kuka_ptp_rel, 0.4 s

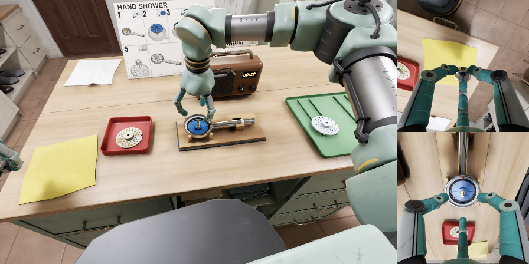R joints 101 29 -102 95 -111 100 70, 519 -129 118, 0 0 -100, -81 58 0, 62, tips 0 -39 147, 34 20 147, -34 19 146. L joints 89 65 -78 112 -130 124 136, 435 353 140, 0 0 -100, -67 74 0, 24, tips 0 20 147, 17 -10 146, -17 -10 146. Torso joints 362. Base. Head -15 50. Camera 101 -18 532, 62 -17 -77, -26 -97 0

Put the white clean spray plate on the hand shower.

R: PTP_REL {A1 0.88, A2 6.54, A3 -1.13, A4 3.56, A5 -0.33, A6 -0.12, A7 -3.01}
R: GRIP(49.0)
R: SET_thumb({thumb_x 0.0, thumb_y 3.9, thumb_z -0.6})
R: SET_index({index_x -3.7, index_y -1.8, index_z -0.6})
R: SET_middle({middle_x 2.5, middle_y -1.4, middle_z -0.5})
L: GRIP(8.6)
